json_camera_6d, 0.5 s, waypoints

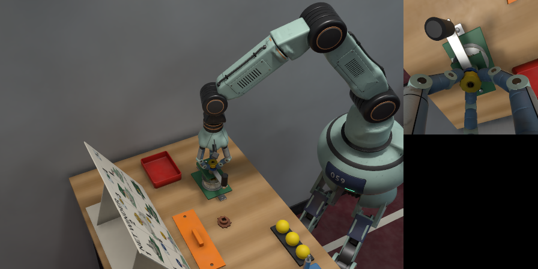R 35 91 1458, 1 76 65, -89 -29 35, 23, tips 0 -20 146, 17 10 146, -17 10 146. Base. Camera 1118, 0 -76 -65
{"arm": {"position": [0.035, 0.091, 1.458], "rotation": [-0.457, 0.577, -0.676, -0.889, -0.290, 0.354], "gripper": 0.023, "thumb": [0.000, -0.020, 0.146], "index": [0.017, 0.010, 0.146], "middle": [-0.017, 0.010, 0.146]}, "base": [0.000, 0.000, 0.000]}

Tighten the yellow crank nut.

{"arm": {"position": [0.035, 0.091, 1.458], "rotation": [-0.956, 0.193, -0.221, -0.294, -0.615, 0.732], "gripper": 0.008, "thumb": [0.000, 0.000, 0.136], "index": [-0.009, -0.004, 0.129], "middle": [0.007, -0.004, 0.129]}, "base": [0.000, 0.000, 0.000]}
